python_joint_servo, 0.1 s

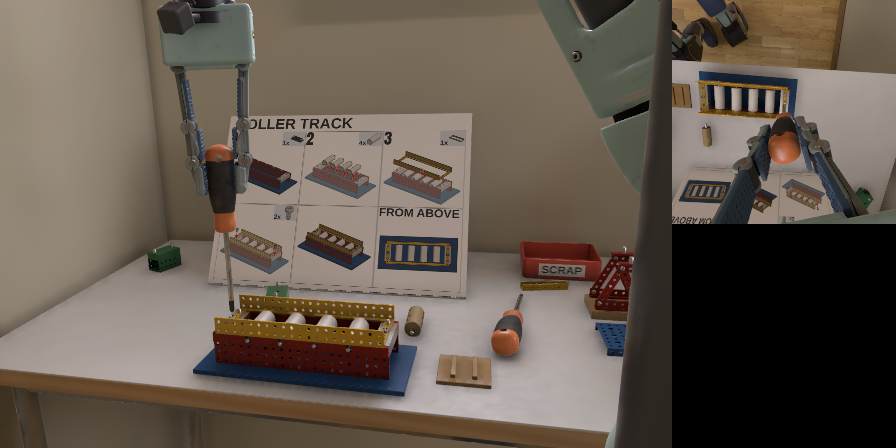R joints -39 24 -12 78 5 79 -146, 479 267 230, -1 0 -100, 12 99 0, 31. Torso joints 254. Base. Camera -208 274 347, 95 -19 -26, -21 -98 -3
arm.servo_j([-0.689, 0.413, -0.216, 1.362, 0.089, 1.382, -2.548])
arm.gripper.move(0.031)
torso.move(0.254)
base.move(0.000, 0.000, 0.000)

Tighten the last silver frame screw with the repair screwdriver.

arm.servo_j([-0.687, 0.407, -0.210, 1.369, 0.084, 1.376, -2.582])
arm.gripper.move(0.022)
